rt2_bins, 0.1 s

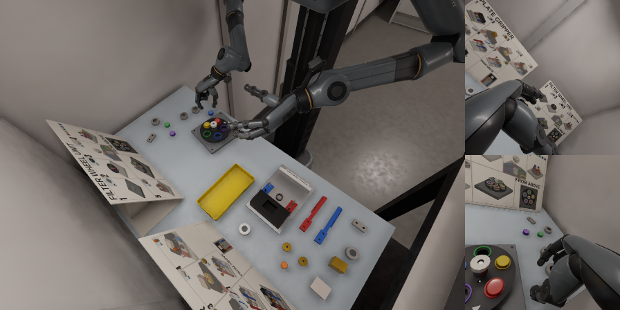R 401 -137 957, 13 14 -98, 77 -64 1, 22, tips 17 20 124, 26 73 125, 6 44 75, -13 40 66. L 471 180 1231, 44 -89 -9, -84 -45 29, 96, tips 17 13 122, 29 -106 123, 6 -107 125, -18 -107 121. Camera 718 485 1643, -29 -44 -85, -77 64 -6

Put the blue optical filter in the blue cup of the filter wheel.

0 124 124 120 119 134 132 197 128 128 128 128 128 128 128 128 128 128 128 128 128 128 128 128 128 128 0 128 128 128 128 128 128 128 128 128 128 128 128
